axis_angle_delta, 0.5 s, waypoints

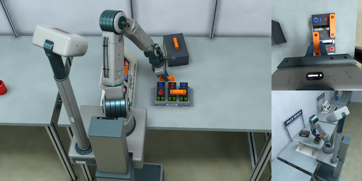R 391 -218 133, 1 -34 -94, -100 -3 0, 20. Base. Camera -894 -258 1660, 61 10 -79, 10 -99 -5

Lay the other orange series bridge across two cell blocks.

position: -0.1 0.1 -1.2; rotation: 0.45 -0.56 0.70 0.2; gripper: 0.0
base: 0.0 0.0 0.0
